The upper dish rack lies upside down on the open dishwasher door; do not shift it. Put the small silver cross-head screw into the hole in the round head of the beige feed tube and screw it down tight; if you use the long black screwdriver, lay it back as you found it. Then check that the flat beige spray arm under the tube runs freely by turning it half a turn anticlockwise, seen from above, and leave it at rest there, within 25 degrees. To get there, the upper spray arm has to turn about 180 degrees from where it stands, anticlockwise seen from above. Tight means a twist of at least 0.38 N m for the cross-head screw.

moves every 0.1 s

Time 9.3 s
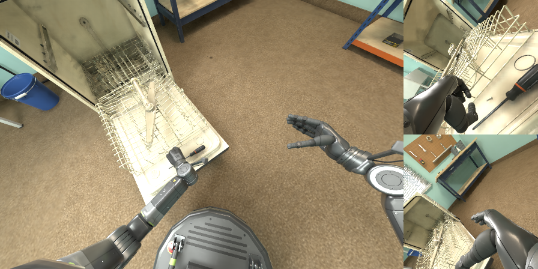C565 R561605297407524527531515594096t515488623i521606624m504606625r487607622l472604602e606599183 L445679297466593511544526414004t518467606i518439607m506457574r490460566l478461559e424619211

hold
R499498499
hold
hold
L500510505500501499500
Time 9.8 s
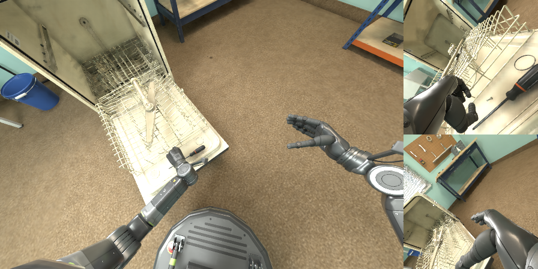C565 R561605297407524527531515594096t515488623i521606624m504606625r487607622l472604602e606598183 L445679297466593511544526414005t518467606i518439607m506457574r490460566l478461559e424619211

L499520511499501498500
L497525513499501498500
L497524511500501497500
R499498500 L497521508501501496500
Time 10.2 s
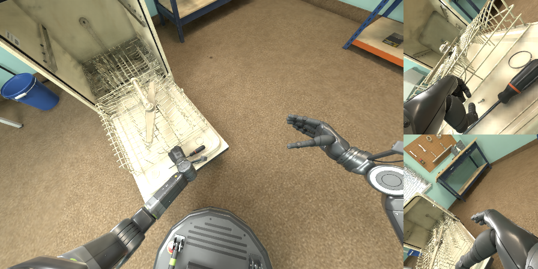C565 R561605297407524527531515594096t515488623i521606624m504606625r487607622l472604602e606598183 L444690302469594511543524413005t518467606i518439607m506457574r490460566l478461559e426619215

L497518505501501495500
L496514505500501494500
L495512505500501492500
L496510504499502491500
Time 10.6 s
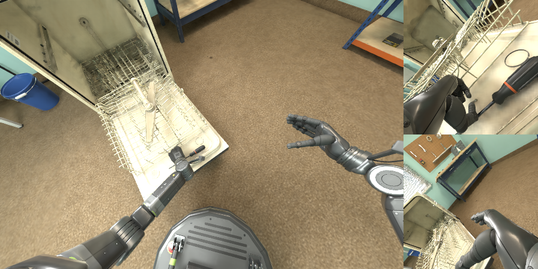C565 R561605297407524527531515594096t515488623i521606624m504606625r487607622l472604602e606598183 L443696304478597512544521413004t518467606i518440607m506457574r490460566l478461559e425619217

L495509504499502491500
L497504503499501493500
Li499498501
hold
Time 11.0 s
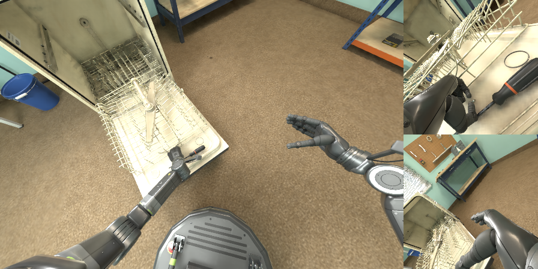C565 R561605297407524527531515594096t515488623i521606624m504606625r487607622l472604602e606599183 L443697305486598511544516412004t517467606i518440608m506457574r490460566l478461559e422619217

hold
L497504500
L497507501
L496509501500499500500
L496511500500499499500
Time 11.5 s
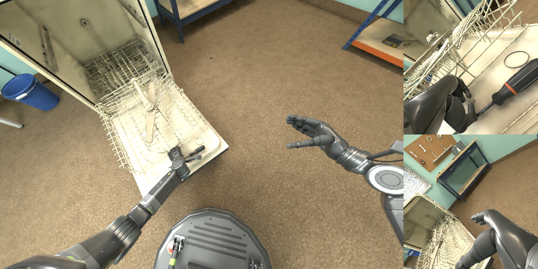C565 R561605297407524527531515594096t515488623i521606624m504606625r487607622l472604602e606599184 L443698306487599510544515412004t516466606i518439608m506457574r490460566l478461559e422619218

L495512500t502501501
L495514499501499500500t503501501
hold
Lt505502501
